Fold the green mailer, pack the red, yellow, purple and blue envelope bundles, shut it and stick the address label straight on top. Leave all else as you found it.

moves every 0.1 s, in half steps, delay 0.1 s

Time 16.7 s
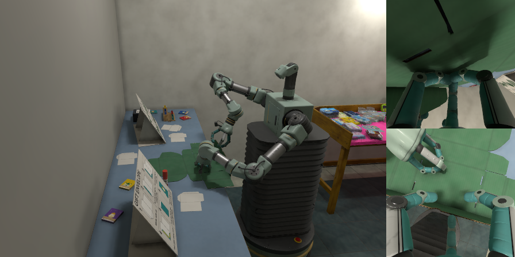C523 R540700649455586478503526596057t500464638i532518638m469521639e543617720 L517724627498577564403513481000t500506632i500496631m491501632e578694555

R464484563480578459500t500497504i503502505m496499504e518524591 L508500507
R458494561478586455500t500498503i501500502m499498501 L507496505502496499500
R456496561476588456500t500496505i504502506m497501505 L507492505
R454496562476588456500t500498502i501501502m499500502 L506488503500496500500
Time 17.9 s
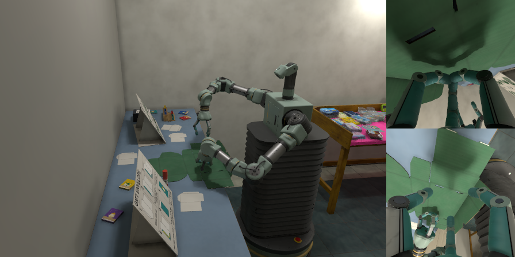C523 R518696681502597475599496491079t500452647i541524646m459524646e554633756 L518719628494576564404513477000t500506631i501495631m491500632e579694553

R437504518462572448500t500494500i505503500m495503500 L543490513500520500500
R430508502456566444500t500499500i501501500m499501500 L555492518500528500500
R426512490451564443500t500494500i506503500m494503500 L564494522501534502500e499502503
R425514484448560442500t500499500i501501500m499501500 L569498526501536502500
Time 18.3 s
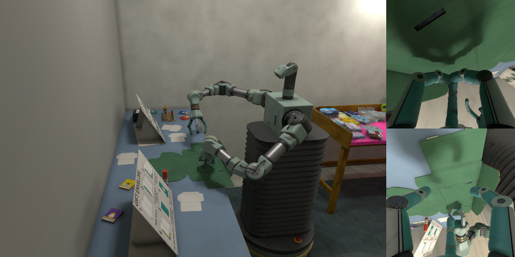C523 R508696685515586452580461454088t500448647i545526647m455526647e554642758 L524718630500576564402512486000t500506631i501495631m491500632e579693552

R430522481451556447500t500495500i505503500m495503500 L571502525501536502500
R438534479457548455500 L567506523500530500500
R450548479470534471500 L555514513500522500500
R466562480484520484500 L541524508
